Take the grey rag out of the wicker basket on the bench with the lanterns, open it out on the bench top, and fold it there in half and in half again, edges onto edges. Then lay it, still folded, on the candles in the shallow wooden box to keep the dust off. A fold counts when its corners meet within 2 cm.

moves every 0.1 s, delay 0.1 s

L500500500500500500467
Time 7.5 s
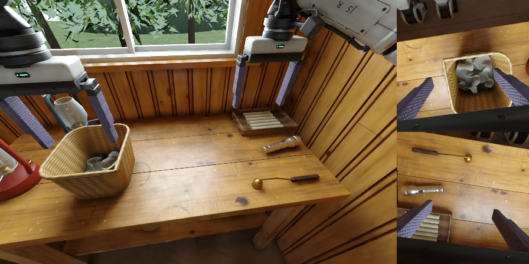C540 R544558351500600500401500487128e591517299 L433560314500600500401500487128e383525268

L492510506499500500500e497497496
L480525514497500501460e495495493
L474534518496500502460e496495494
L474536518496499502466e498500498
L480536512497499501500e498508500
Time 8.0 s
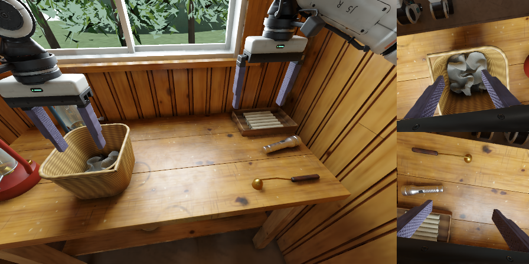C540 R544558351500600500401500487128e591517299 L424572320498600495401497487069e381524266

L488539505e495513497
L494540501e494516496
L498539499
L499529498
L500512499
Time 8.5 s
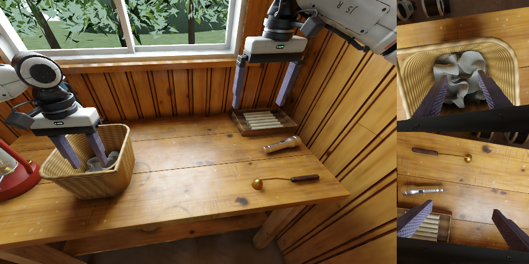C540 R544558351500600500401500487128e591517300 L419593321497600492401496486064e379531265

hold
L500499500
hold
L499510499
L499524498
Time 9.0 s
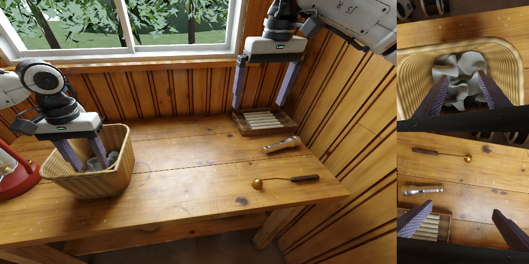C540 R544558351500600500401500487128e591517299 L419595321498600493401497486064e379533264

L499534497
L499536497
L500529498
L500519499500500500484
L500511500
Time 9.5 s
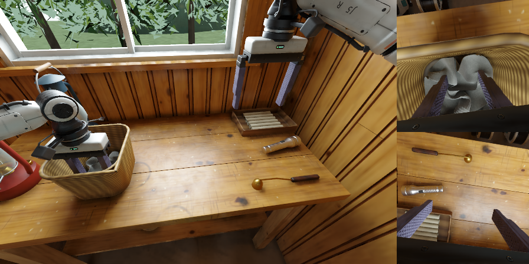C540 R544558351500600500401500487128e591517300 L419611320498600493401497486064e378539263

L499506500500500500490
L499503500500500500490
L498503501500500501490
L498503501500500501490
L500503501500500501490
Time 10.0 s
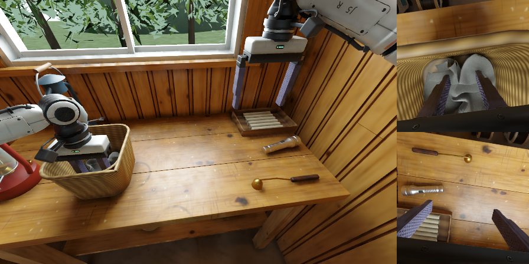C540 R544558351500600500401500487128e591517300 L418613321498600493401497486052e378541263

L499503501499500501490
L499502501499500500490
L499503501500500500490
L499503501500500501490
L499502500500500501490
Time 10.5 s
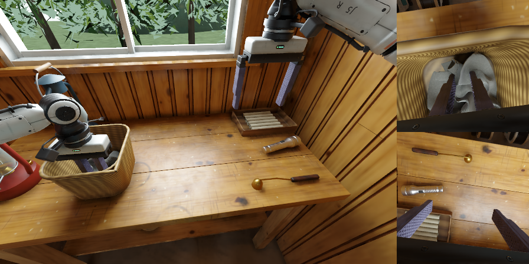C540 R544558351500600500401500487128e591517300 L419613321498600493401497486029e378541264

L499502500500500500490
L499502500500500500490
L499502500500500501490
L499502500500500501490
L500503500499500500494
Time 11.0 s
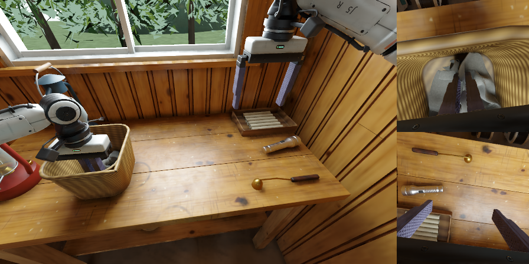C540 R544558351500600500401500487128e591517300 L418613321497600493401496486011e378541264

L500503500499500500494e501497502
L500502500500500500494
hold
L499503500
hold
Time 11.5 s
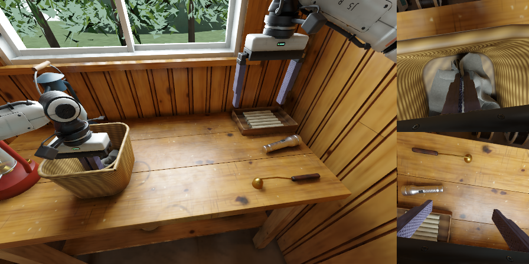C540 R544557351500600500401500487128e591517300 L419611321497600493401496486005e378538264

hold
R500498500 L499500500500500500490
R500492500e500492500 L499494500e499492499
R499484500e500484500 L499486500e500484499
R500478500e499479500 L500478500e500479500
R500477500e499479500 L500476500e500480500
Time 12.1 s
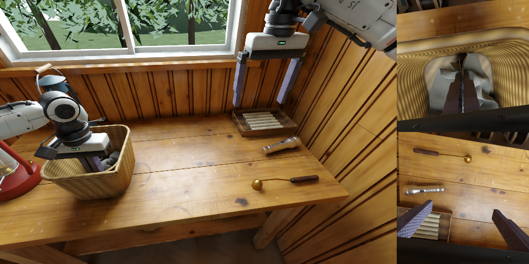C540 R544556351500600500401500487128e591516299 L418612321498600493401497486004e378538264

R500478500e499479500 L500477500e500479500
R500481500e500480500 L500480500e500480500
R500481500e500481500 L500480500e500481500
R500482500e500481500 L500482500e500481500
R500482500e500482500 L500482500e500481500
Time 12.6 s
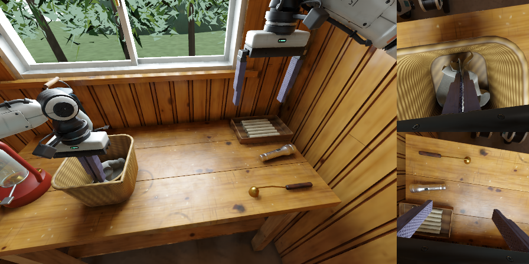C540 R544555351500600500401500487128e590516299 L418610321497600493401496486004e378538264

R500482500e500482500 L500482500e500482500
R500484500e501483500 L500484500e500483500
R500490500e502486500 L500490500e500486500
hold
hold
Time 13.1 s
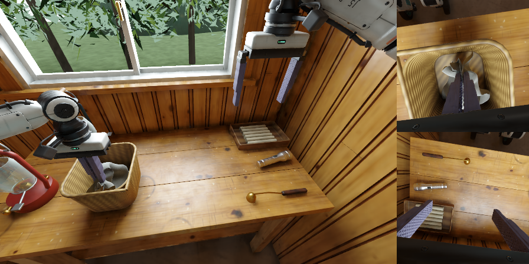C540 R544556351500600500401500487128e591516299 L418612321498600493401497486004e378538264

hold
hold
hold
hold
hold
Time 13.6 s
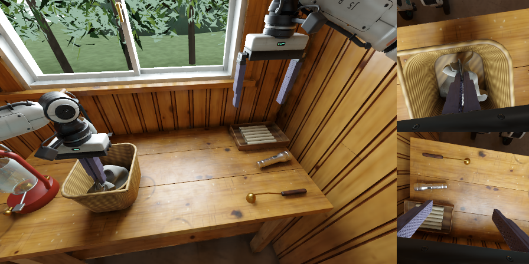C540 R544557351500600500401500487128e591516299 L418612321497600493401496486004e378538264

hold
hold
hold
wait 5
R499504498501507504489e511497494 L501486501502500500500
R499508495503513508478e523501489 L502471502505500500500
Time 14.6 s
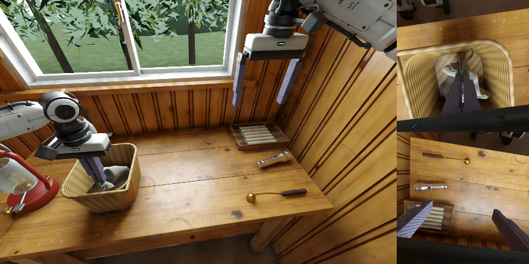C540 R544557351500600500401500487128e591516299 L418612321497600493401496486004e378538264

R500508494504515510500e526506488 L503465502506500499500
R499508494503516510468e525511488 L503467502506500499500
R498509495503516510500e524511487 L502468503505500500500
R499509495503515510486 L503468503505500500500
R499509494502514510500 L504468503505499499500
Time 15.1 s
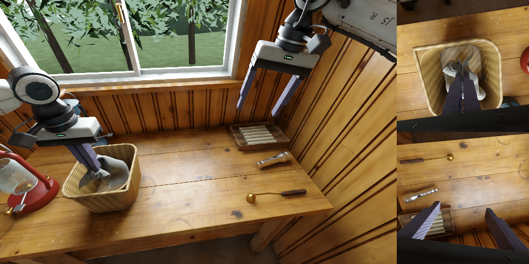C540 R543562349484598509403483515096e604520293 L420595323498600504401499486004e376532260

R498509494501515510495 L504469503506497498500
R497509495499515511500 L505470504506495497500
R497509495498514511495 L506471504505493496500
R498509494498513511500 L506472504505492496500
R497509494499514512496 L506472505505492496500
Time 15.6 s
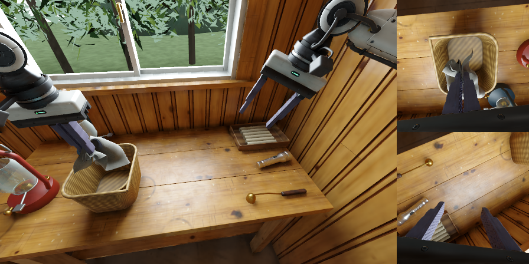C540 R542567346469593517416465541078e615526285 L422577324502599514402505479004e375527258

R497509494499514512500 L507473504505493496500
R497508494498514512495 L508474504505493496500e501489498
R496508494497514512500 L510477505505492496500
R496509494497513512497 L513482506504491496500
R496508494496512512500 L519490506501491495500
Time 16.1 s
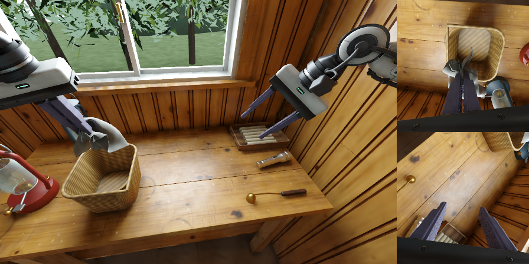C540 R540572342454585525441450563069e623532275 L426563327506597525407514466004e375522257

R495507494495512513497 L524496507498490493500
R494507493494511513500 L527501508497489493500
R494507493494511513497 L528504508497489493500
R494507493494511513500 L529504507497490493500
R494507492494511513497 L530504507497490493500
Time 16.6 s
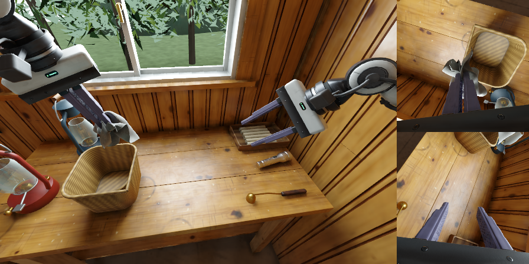C540 R537576339440575530470445578060e629536265 L440561331512596524418523448004e381520265

R495507493494512513500 L529505508497490493500e514497514
R495507493494512513497 L528506508497490493500
R494506493494511513500 L527507507497489494500
R493506492493510513500 L526511507496489496500
R493507492493508513500 L524516507495490498500
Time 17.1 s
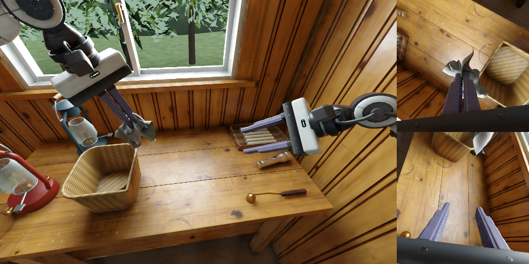C540 R534580335430562536503452588054e633538256 L456564335519596520433528431004e389520273

R492507493492507513500 L523521506495491501500
R492506492492506513500 L521523506495491502500
R492506492492506513503 L520524507495491502500
R492506492492506513500 L520524506494491502500
R492506492491506513497 L520524506494491502500
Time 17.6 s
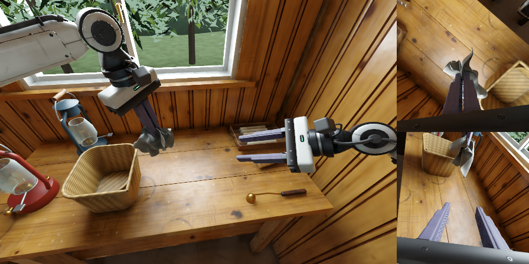C540 R529583330422549538526469592054e634539251 L468575339515598513447519418004e401523282

R492506492491507513500 L520525506495491502500e526505513
R492506492492507513493 L520524506495491502500
R492505492493506512500 L519522505495492501500
R493505493493505511500 L517521505495493501500
R495504495495504508500 L512515504497494501500
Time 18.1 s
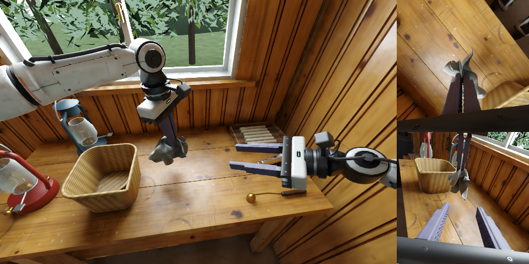C540 R525587326416535542542493590057e634541249 L480589342510599504461507408004e417527290

L506507502499497501500
hold
hold
hold
hold
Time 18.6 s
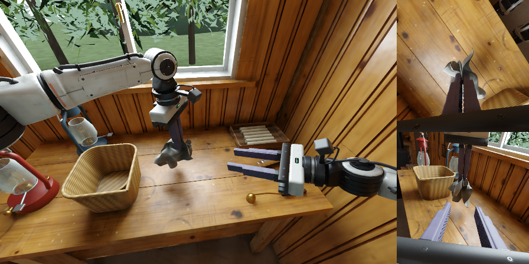C540 R524588325416531544546500589050e635541249 L483593343509600501466504406004e422529291

hold
hold
hold
hold
hold
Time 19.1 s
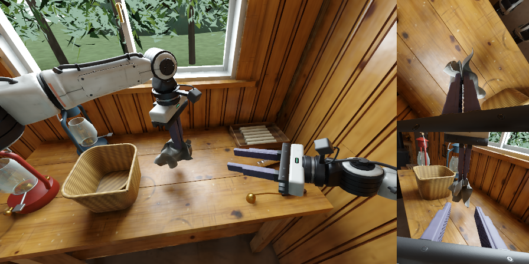C540 R524588325415531544546500589050e635541249 L483593343509600501465504406004e422529291

hold
hold
hold
hold
R490502501501501502496
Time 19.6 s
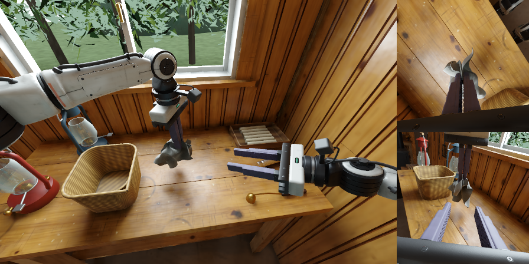C540 R524588325415531544546499589050e635541249 L483593343509600501465504406004e422529291

R481504501501501504500
R478506501502501504500
R478506502502502503506
R473507503502502504496
R465507505504503506500
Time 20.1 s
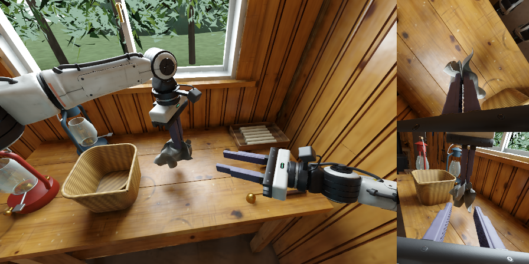C540 R514590325415525546547500588046e632551255 L483593343509600501465504406004e422529291

R463509508503503506500e475556510
R466508511501502503506e475540516
R469506513e476524523
R471505515e477516524
R479504512500500499486
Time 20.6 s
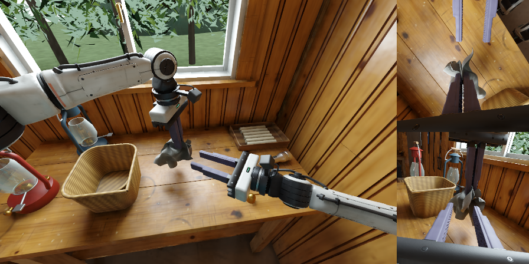C540 R495594330415517550550500586042e620574263 L483593343508600501465504406004e422529291

R491501505
R498500501500500500486 L500500499
R500499500
R499499501500500500493
R499499500500500500493
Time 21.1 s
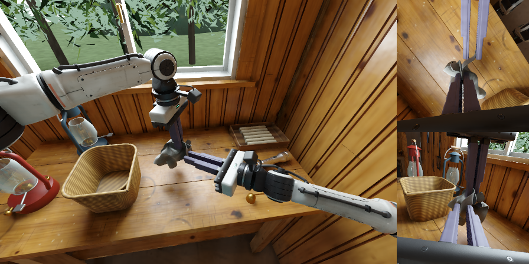C540 R490595334415517549550500586014e615577268 L483593343509600501466504406004e422529291

R499499500500500500495
hold
R500500500
hold
hold
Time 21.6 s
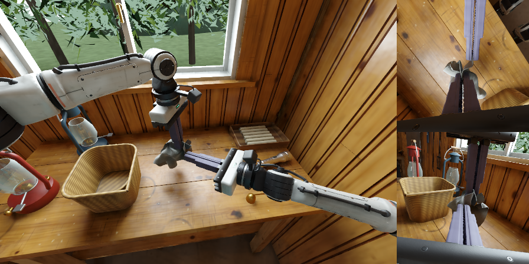C540 R489595334415517549550500586002e615577269 L483593343509600501466504406004e422529291

hold
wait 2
L499499500500500500514
L499497500500500500529
L498496500
L498496500500500500540
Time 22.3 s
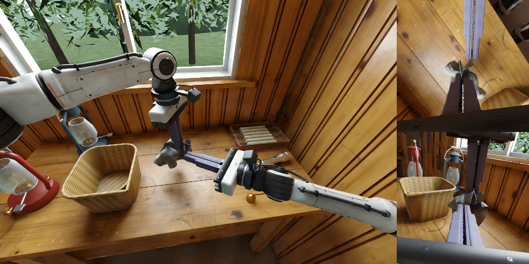C540 R489595334415518549550500586002e615577269 L483592343509600501465504406004e421529291

R501499500 L498496499500500500539
R502496499499500499500 L496495499
R505492498497500493500 L493493499500499496500
R507489498494500487500e509457523 L490492498500499492500
R509486497493500484500 L487491498501499490500
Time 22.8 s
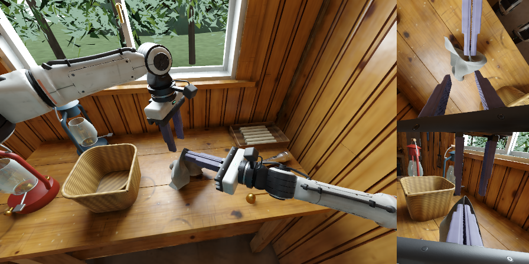C540 R490593333416522549550499586002e616572271 L480589342511599502466505406050e418528290

R511485497493500483500 L486490498501498490500
R512484496492500482500 L487490497501498490500
R512484496492500482500 L487491496501499491500
R511484496492500483500 L486493496500499491500
R510484496492500484500 L486496495500499490500e475505485
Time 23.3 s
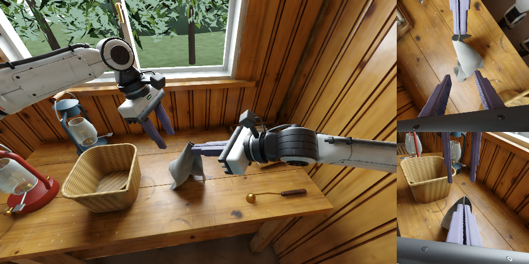C540 R497585332428554544550495586002e618546282 L473584341529596505470514406050e402530284

R510484497491500485500 L486499493500498491500e474508483
R510484497491500486500 L485502492500498491500e476511483
R510485497491500486500e483484515 L486504492500499491500
R510485496491500486500e479485516 L486505491500499491500
R510484497491500486500 L486504491500498491500
